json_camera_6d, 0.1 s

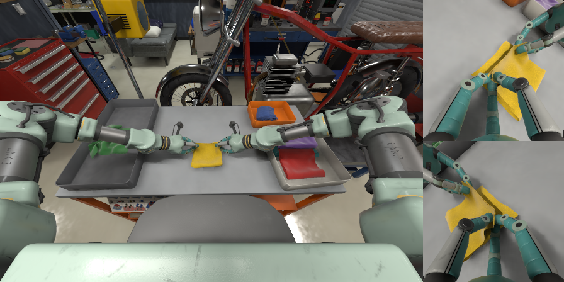R 38 22 703, -73 12 68, 69 9 72, 0, tips 0 -8 148, 4 6 147, -6 7 148. L -83 24 700, 71 9 70, 71 -12 -70, 0, tips 0 8 148, 5 -6 148, -4 -6 148. Base. Head 0 52. Camera 1487, 0 -61 -79
{"right": {"position": [0.038, 0.022, 0.703], "rotation": [-0.026, -0.988, 0.152, 0.686, 0.093, 0.722], "gripper": 0.000, "thumb": [0.000, -0.008, 0.148], "index": [0.004, 0.006, 0.147], "middle": [-0.006, 0.007, 0.148]}, "left": {"position": [-0.083, 0.024, 0.700], "rotation": [-0.018, -0.988, 0.151, 0.705, -0.120, -0.699], "gripper": 0.000, "thumb": [0.000, 0.008, 0.148], "index": [0.005, -0.006, 0.148], "middle": [-0.004, -0.006, 0.148]}, "base": [0.000, 0.000, 0.000], "head": [0.000, 0.907]}

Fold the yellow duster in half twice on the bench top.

{"right": {"position": [0.038, 0.021, 0.709], "rotation": [-0.026, -0.983, 0.181, 0.700, 0.111, 0.705], "gripper": 0.008, "thumb": [0.000, 0.009, 0.138], "index": [-0.012, -0.007, 0.135], "middle": [0.010, -0.006, 0.135]}, "left": {"position": [-0.086, 0.025, 0.706], "rotation": [-0.018, -0.984, 0.177, 0.719, -0.135, -0.682], "gripper": 0.011, "thumb": [0.000, -0.010, 0.139], "index": [-0.013, 0.007, 0.134], "middle": [0.014, 0.008, 0.134]}, "base": [0.000, 0.000, 0.000], "head": [-0.001, 0.907]}
